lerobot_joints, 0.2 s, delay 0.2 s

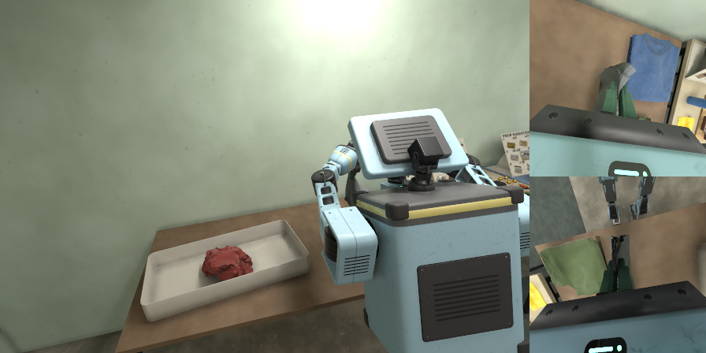R joints 115 28 -75 123 117 -101 96, 293 -83 312, -20 -1 -98, -8 100 0, 4. L joints 114 -5 -78 48 71 -80 -123, 664 -52 309, 41 -14 -90, 4 -98 17, 6. Torso joints 465. Base. Camera -557 499 906, 92 -6 -40, -10 -99 -9
{"right_j1.pos": 115.4, "right_j2.pos": 27.5, "right_j3.pos": -74.8, "right_j4.pos": 123.4, "right_j5.pos": 116.7, "right_j6.pos": -100.7, "right_j7.pos": 95.8, "right_grip.pos": 4, "left_j1.pos": 113.6, "left_j2.pos": -4.5, "left_j3.pos": -77.7, "left_j4.pos": 47.9, "left_j5.pos": 70.9, "left_j6.pos": -80.4, "left_j7.pos": -123.2, "left_grip.pos": 5, "t1.pos": 464.5, "forward.pos": 0.0, "left.pos": 0.0, "turn_left.pos": 0.0}

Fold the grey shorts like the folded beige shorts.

{"right_j1.pos": 115.4, "right_j2.pos": 27.5, "right_j3.pos": -74.8, "right_j4.pos": 123.4, "right_j5.pos": 116.8, "right_j6.pos": -100.7, "right_j7.pos": 95.8, "right_grip.pos": 0, "left_j1.pos": 113.6, "left_j2.pos": -4.4, "left_j3.pos": -77.7, "left_j4.pos": 48.2, "left_j5.pos": 70.9, "left_j6.pos": -80.3, "left_j7.pos": -123.1, "left_grip.pos": 3, "t1.pos": 464.6, "forward.pos": -0.1, "left.pos": 0.0, "turn_left.pos": 0.0}
